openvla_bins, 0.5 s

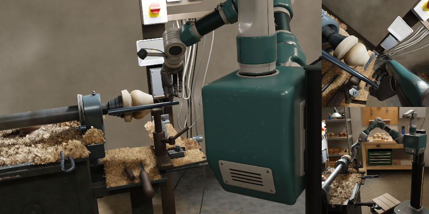R 30 -36 1485, 10 96 26, -15 -25 96, 24, tips 15 27 124, 21 66 125, 4 66 126, -12 66 122, -28 68 109. Camera 1459, -9 -96 -27

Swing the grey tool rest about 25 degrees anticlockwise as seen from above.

129 142 133 128 125 127 1 128 133 127 128 125 127 128 126 127 128 126 128 128 123 128
